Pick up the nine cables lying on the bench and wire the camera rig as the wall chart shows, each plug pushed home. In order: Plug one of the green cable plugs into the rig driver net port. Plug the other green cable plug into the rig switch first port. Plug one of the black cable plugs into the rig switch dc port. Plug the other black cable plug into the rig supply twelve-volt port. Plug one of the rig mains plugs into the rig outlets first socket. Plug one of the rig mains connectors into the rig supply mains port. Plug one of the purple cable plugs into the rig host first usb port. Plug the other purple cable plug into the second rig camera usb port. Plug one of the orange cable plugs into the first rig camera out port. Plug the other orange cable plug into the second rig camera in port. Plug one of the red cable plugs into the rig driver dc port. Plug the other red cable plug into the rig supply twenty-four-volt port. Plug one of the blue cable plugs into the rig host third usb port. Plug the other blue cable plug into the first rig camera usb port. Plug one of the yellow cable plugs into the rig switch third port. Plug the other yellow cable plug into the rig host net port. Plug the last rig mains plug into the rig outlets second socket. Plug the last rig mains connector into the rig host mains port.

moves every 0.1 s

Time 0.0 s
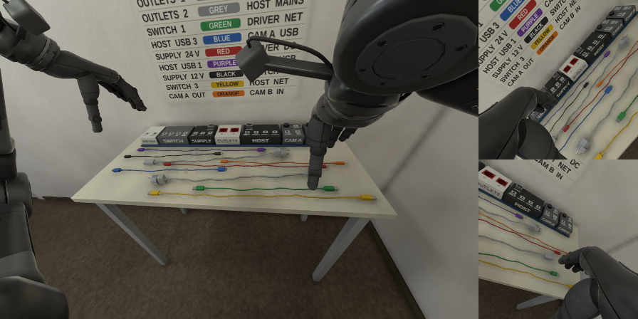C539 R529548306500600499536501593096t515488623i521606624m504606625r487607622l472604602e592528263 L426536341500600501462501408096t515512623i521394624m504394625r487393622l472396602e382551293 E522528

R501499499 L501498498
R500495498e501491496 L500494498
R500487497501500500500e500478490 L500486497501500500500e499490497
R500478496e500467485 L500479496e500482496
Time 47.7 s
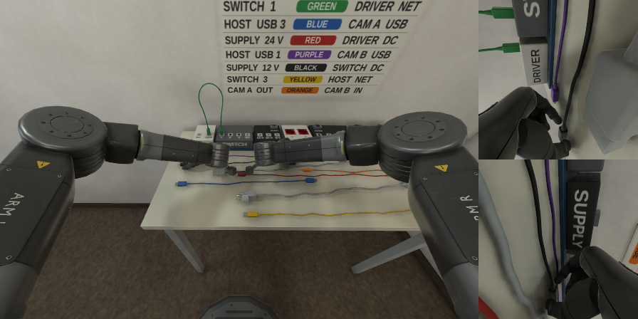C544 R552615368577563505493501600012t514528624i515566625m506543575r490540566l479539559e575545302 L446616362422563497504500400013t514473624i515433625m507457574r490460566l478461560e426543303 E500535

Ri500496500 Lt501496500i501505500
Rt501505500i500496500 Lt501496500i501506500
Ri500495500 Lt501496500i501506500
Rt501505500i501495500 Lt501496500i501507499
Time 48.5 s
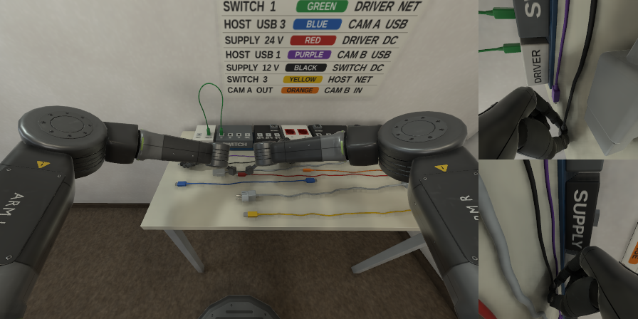C544 R552615368578563505493501600001t515536625i515560627m506543575r490540566l479539559e575545302 L446616362422563498504501400002t515465625i515441626m507457574r490460566l478461560e426543303 E500535

Rt500505498i501493497m500500499 Lt501497499i501506498
Rt501509496i502488495m500500497r500500498l500500498 Lt501492497i502511496m500500498r500500498l501499498
Rt502514495i503485494r500500497l501500497 Lt502488495i503515494m500500497r500500497
Rm500500497 Lt501488496m500500497l501499497
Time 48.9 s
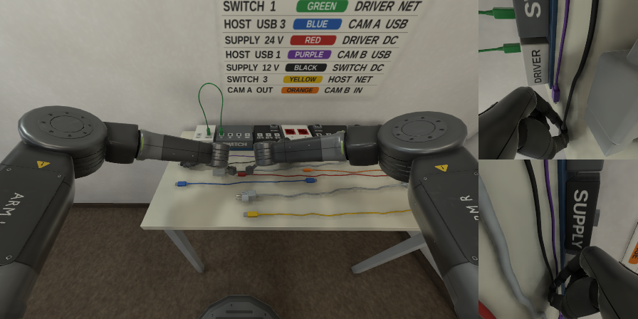C544 R552615368578563505493501600000t515537624i516559626m506543572r490540563l479539557e575545302 L446615362422563498504501400000t515464624i516442626m507457572r490460564l479460558e426543302 E500535

Rm500500497r500500497l501501497 Lm500500497r500500497
Rt501512496m500500497r500500497 Lm500500497r500500497l500500498
Rm500500497l500500498 Lm500500497l500500498
R500499498m500500497r500500497l500500498 L500499498m500500497r500500497l500500498
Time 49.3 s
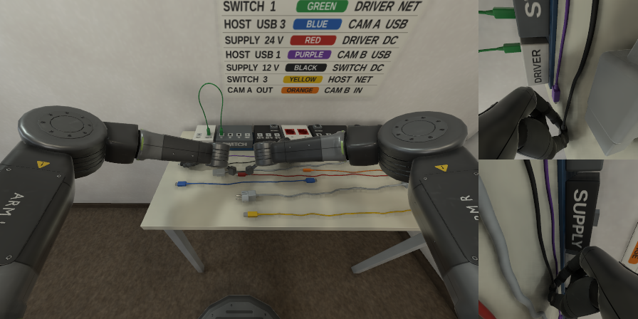C544 R552615368578563505493501600000t515537624i516559626m506544568r490540560l479540555e575545302 L446615362422563498504501400000t515464624i516442626m507457568r490460561l479460555e426543303 E500535

R500496498 L501496498
R500491498m500500497r500501497l500501498 L501491498499500499500m500500497r500499497l500499498
R499484498500500501500t501510497i501488496m500500497l500501498 L501484498t501490497i501512496m500500497r500499497l500499498
R498479496500500504500t501506498i500492497m500500497 L502479497500500496500t501494498i500508498l500499498
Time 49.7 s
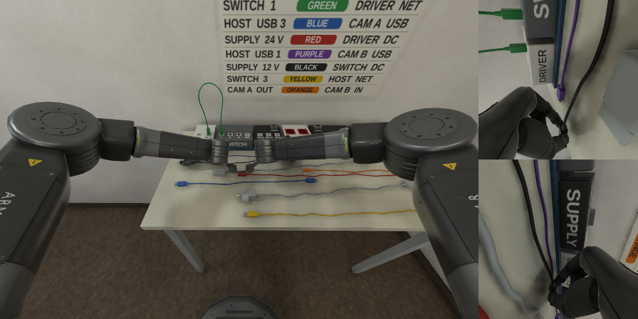C544 R552611367577564505493501600000t515537624i516559626m507544565r491541557l479541552e576544301 L446612361423564497504500400000t515464624i516443626m507456565r490459558l478459553e425541302 E500535

R497476493500500509500t501505498i500493498m500501499r499502499 L504477495500500491500t501495499i500506499m500499499r500499499
R497474491499501514500i501493498r499501500l500500501 L505475494500500486500i501506498
R497473489499501518500m500500501r499501501e525484488 L504474492500500482500m500499501r500499501l500500501
R496472488499501520500 L504472492501500480500
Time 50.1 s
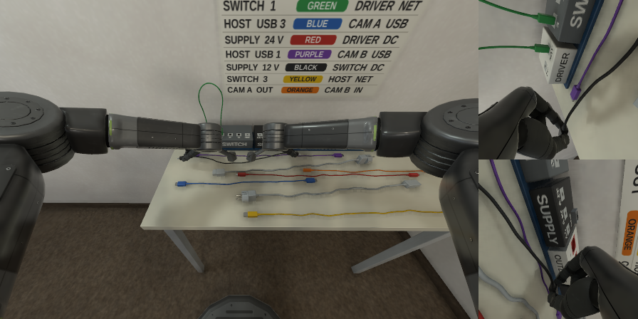C544 R550602364563577504493501600000t515536624i516559626m507544565r490542558l478541553e583538297 L448603359437577497503499400002t515465624i516442626m507455565r490458558l478459552e417536299 E500535

R495474487500501520500 L504473491501501479500e469486484
R493476486499501521500 L505474491501501479500
R492478485499501521500 L506477490500500479500
R492479485499501521500 L507480490500500479500
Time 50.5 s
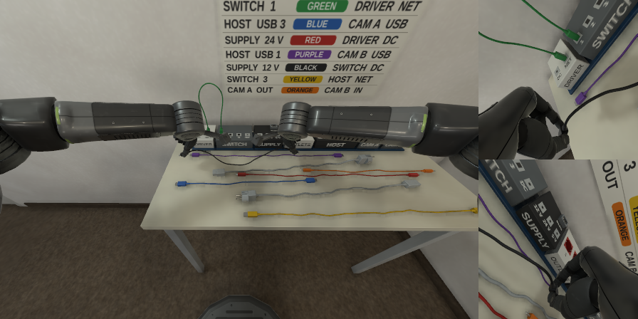C544 R546593359540592503494500600000t515536624i516559626m507544565r490542558l478541553e594535292 L452594356461592499502500400002t515465624i516442626m507455565r490458558l478459553e406532293 E500535

R493479485499501520500m500500501 L506480490500500480500
R495479486499501520500 L506479490500501480500
R495478485499500520500e524499482 L506477489500501480500
R495481487499500518500t501507498 L505480490501500482500
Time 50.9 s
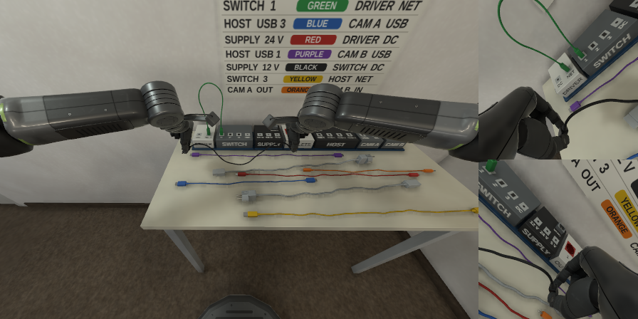C544 R543585353514599501495499600000t515536624i516559626m507544566r490542558l478541553e604535285 L455586352486599499501499400002t515465624i516442626m507455565r490458558l478459553e395532286 E500535

R496485489500501514500 L504486492501500486500e486500489
R497491493500501509500 L502492496500500492500e492499493
L501496498
Rr500500501
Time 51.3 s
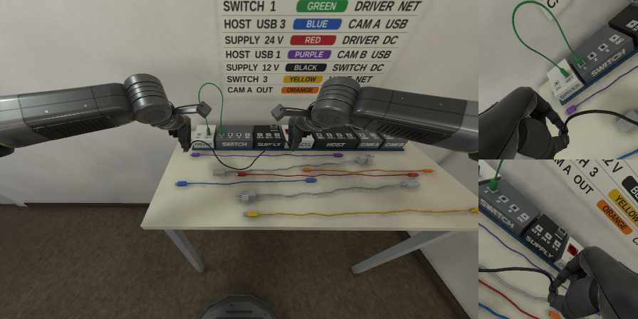C544 R542583351503600501496499600000t515536624i516559626m507544566r490542558l478541553e608535282 L457584351496600500501500400002t515465624i516442626m507455565r490458558l478459553e391533283 E500535

hold
hold
hold
hold
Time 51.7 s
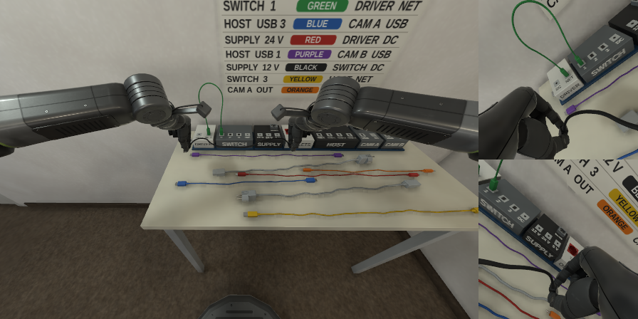C544 R542583351503600501496499600000t515536624i516559626m507544566r490542559l478541553e608535282 L457584351496600500501500400002t515465624i516442626m507455565r490458558l478459553e391533283 E500535

hold
hold
hold
hold
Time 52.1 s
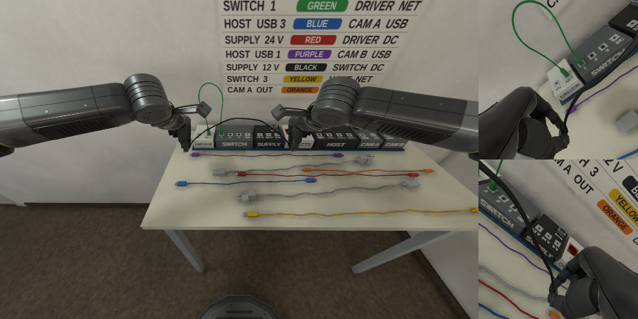C544 R542583351503600501496499600000t515536624i516559626m507544566r490542559l478541553e608535282 L457584351496600500501500400002t515465624i516442626m507455565r490458558l478459553e391533283 E500535

hold
hold
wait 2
R498498502500500503500 L508499502500500496500
R495497507500500507500 L517499507500499493500
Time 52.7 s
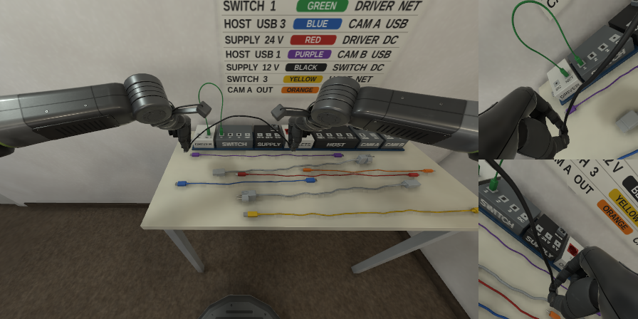C544 R542583351502600501496499600000t515536624i516559626m507544566r490542559l478541553e608535282 L457584351498600500501500400002t515465624i516442626m507455565r490458558l478459553e392533283 E500535

R491496514500501512500 L529498513499499488500
R488496518499502516500 L539497518499499484500
R485497521499503519500 L546498521499498481500
R484496521500503520500 L548499522499498480500t502492498e524511519
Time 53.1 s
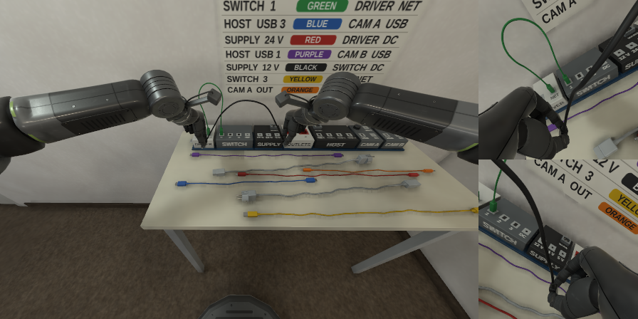C544 R537582358483599500498500600000t515536624i516559626m507544566r490542559l478541553e608539283 L472583358517599498503498400002t515465624i516442626m507455565r490458558l478459553e398536289 E500535

R484496521500502521500t502507498 L548498522499498480500t502491497i501507498l501500500e525511518
R484496520500502521500r500500499 L548495522500498480500t502490497i502509498m500500499r500499499l501500499e526511517
R483496521500502521500i501492498 L548494522500498480500t501489497i501510497
R482497521500503520500i501493498m500501499 L547495523500498480500t501489496i502513495m500500498r499499498
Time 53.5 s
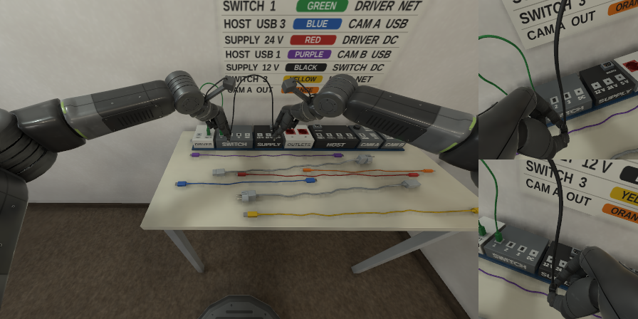C544 R529581367457590500501500600000t516536624i516559626m507544566r490542558l478541553e606544285 L492582367542591497504495400001t516464624i516442626m507455564r490457558l479459552e408541296 E500535

R484498525500502518500 L542498527500498481500t501488496i502514495l500499499
R488499529500502515500t500508498i501492498 L535501531500498484500
R492502536500501510500t500507498i501493498 L521503536500499490500i502513496r500500499
R495505541500501505500m500500501e471509519 L510503540500499495500
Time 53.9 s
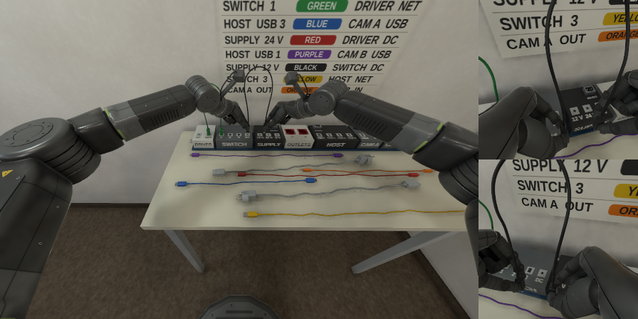C544 R524580378439579501503501600001t515536624i516559626m507545565r490542558l478541553e601550290 L507582379560580497505493400000t515464624i516443626m507455563r490457556l478458551e420548301 E500535

R497507542 L500505542
R498507539t501508498i501492497 L498507538
R499511528t501509497i501491497m500500499 L497512528
R499514516t501510497i502489497m500500498r500501499l500500499 L499515516501500500500
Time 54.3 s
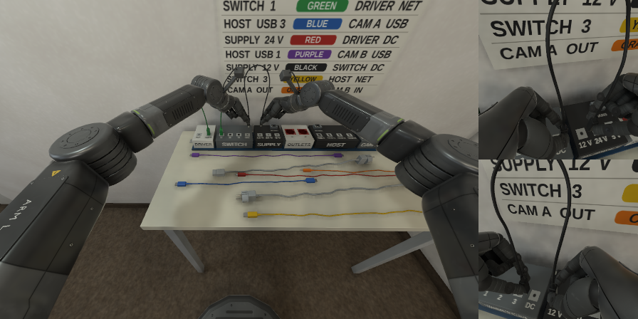C544 R523584393438578501503502600000t515536624i516559626m507545565r490542558l478541553e588553297 L507585393561579497505492400000t515464624i516443626m507455563r490457556l478458551e434552304 E500535

R500517505t501512496i502488496r500501498 L500517506
R500516500t501507498i501492498l500501499 L501516501t501491497i502509497
R500513499t501506498i501494498l501500500 L500514499t500495498i501506498
R500510499m500500501r500499501l501500501 L499510499m500500501r500500501l500501501
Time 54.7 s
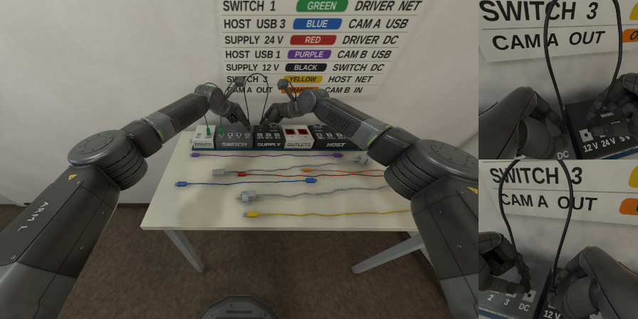C544 R523591395438579501504502600000t515536624i516559626m507545564r490543557l478542552e587557298 L507592395561579498505493400001t515465624i516442626m507455563r490457556l478458551e436556304 E500535

Lm500500502r500501502
R499501498m500499502 Ll501501502
hold
hold
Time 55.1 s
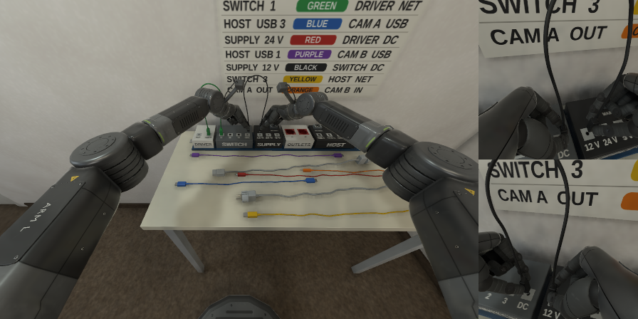C544 R523592395438579501504501600000t515536624i516559626m507544566r490542558l479541553e587558298 L507594395561579498505493400002t515465624i516443626m507455565r490458558l479459553e436557304 E500535

hold
hold
hold
L499498498
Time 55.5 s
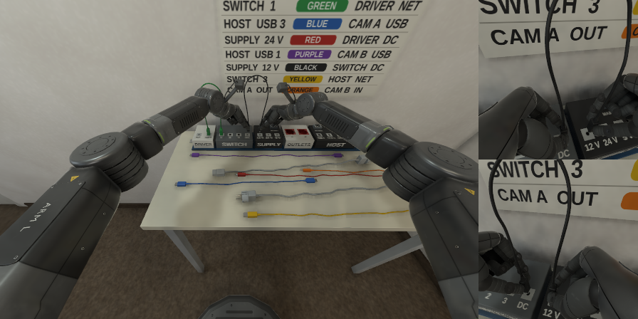C544 R523592395438579501504501600000t515536624i516559626m507544566r490542558l479541553e587558298 L507593396561579498505493400002t515465624i516443626m507455565r490458558l479459553e436557304 E500535

R499498498 L499498497e500497500
hold
L499498498
hold
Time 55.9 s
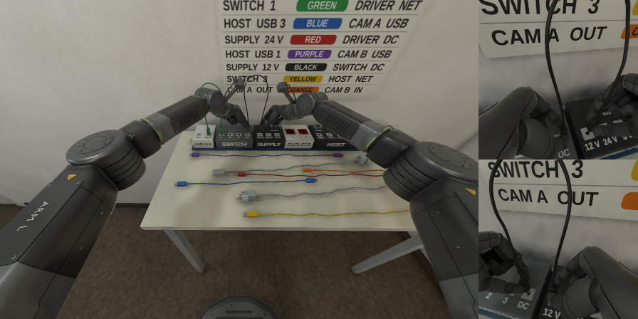C544 R523592395438579501504501600000t515536624i516559626m507544566r490542558l479541553e587558298 L507593395561579498505493400002t515465624i516443626m507455565r490458558l479459553e436556304 E500535

hold
R499499498501500500500 L500500498502500500500
R499501498502500499500 L500501498504500501500
R499503498503500499500 L499502498507500502500
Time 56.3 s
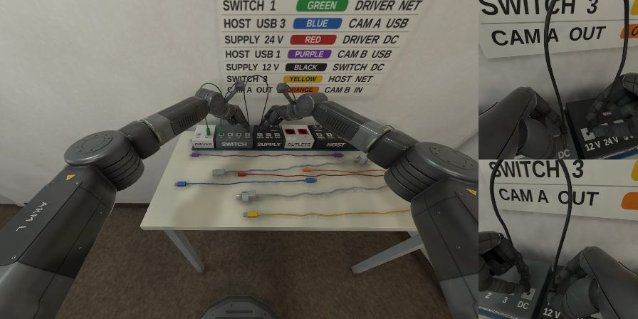C544 R523593395439579502504500600000t515536624i516559626m507544566r490542558l479541553e587558297 L507594395560580500505496400002t515465624i516443626m507455565r490458558l479459553e435556304 E500535

R499505498504500498500 L499503498508500502500
R499505497 L498504498507500501500
R499505497502500499500 L499505497504500501500
R500504499 L499504498
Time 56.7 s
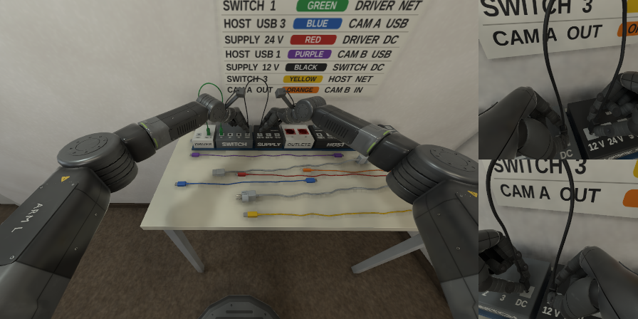C544 R523595394440580505504496600000t515536624i516559626m507544566r490542558l479541553e588559297 L507596395559581507505504400002t515465624i516443626m507455565r490458558l479459553e431557304 E500535

R500505499 L500504499
R500503499e498500501 L499504499
R499503499 L500503498
Lt501493499m500500501
